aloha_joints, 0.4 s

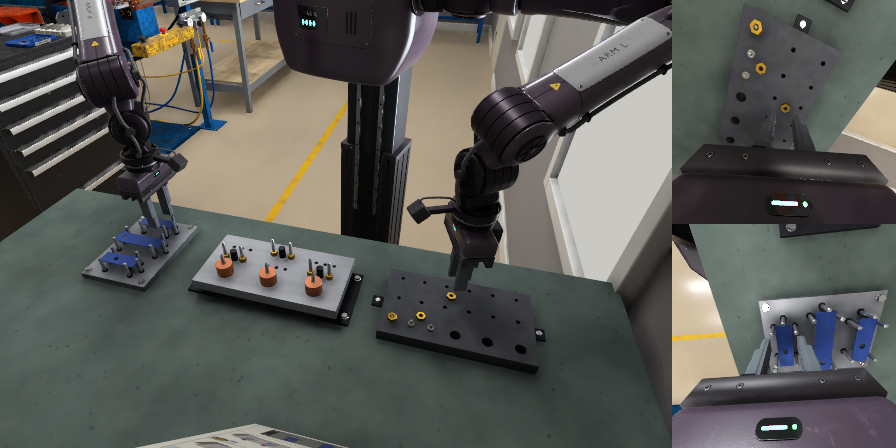R joints 93 56 -124 110 -60 -9 38, 399 -265 56, 0 0 -100, 97 23 0, 37. L joints 86 86 -115 127 -66 -17 68, 298 336 78, 0 0 -100, -86 -50 0, 24. Torso joints 835. Base. Camera 824 395 571, -69 -38 -61, -49 87 0
[1.504, 1.500, -2.008, 2.212, -1.156, -0.298, 1.178, 0.21, 1.622, 0.980, -2.156, 1.923, -1.049, -0.157, 0.659, 0.34, 0.835, 0.000, 0.000, 0.000]

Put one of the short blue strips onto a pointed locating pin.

[1.503, 1.500, -2.008, 2.212, -1.156, -0.298, 1.178, 0.21, 1.602, 0.978, -2.159, 1.910, -1.025, -0.160, 0.646, 0.34, 0.835, 0.000, 0.000, 0.000]
